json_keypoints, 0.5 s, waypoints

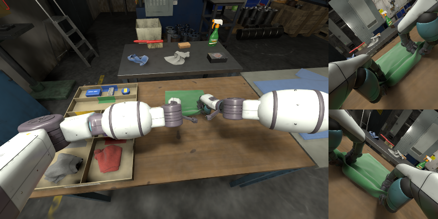R 653 -283 826, 20 -1 -98, 96 17 20, 8, tips 24 49 149, 30 76 152, 6 80 152. L 644 -109 825, 20 0 -98, -96 18 -19, 8, tips 23 -50 149, 30 -75 152, 6 -80 153. Base. Head -6 50. Camera 204 -8 1409, 63 -6 -77, -10 -100 0
{"right": {"points": [628.9, -282.3, 943.3, 639.5, -285.4, 823.0, 666.7, -280.5, 828.6], "thumb": [23.5, 49.2, 148.6], "index": [29.7, 76.0, 152.4], "middle": [6.1, 79.5, 152.3]}, "left": {"points": [620.8, -108.6, 942.7, 631.1, -106.1, 822.4, 657.6, -111.1, 827.7], "thumb": [23.2, -49.6, 148.6], "index": [30.0, -75.1, 152.2], "middle": [5.6, -79.9, 152.6]}, "base": [0.0, 0.0, 0.000], "head": [-0.099, 0.881]}

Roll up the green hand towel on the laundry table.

{"right": {"points": [627.4, -282.9, 940.2, 649.7, -285.3, 821.9, 668.7, -281.8, 827.1], "thumb": [24.6, 64.2, 144.7], "index": [29.0, 61.7, 148.9], "middle": [6.0, 71.2, 151.4]}, "left": {"points": [618.7, -109.5, 939.4, 640.9, -107.6, 821.0, 659.9, -111.2, 826.2], "thumb": [24.4, -64.4, 144.0], "index": [29.2, -61.1, 148.5], "middle": [6.0, -70.6, 150.8]}, "base": [0.1, 0.0, 0.000]}
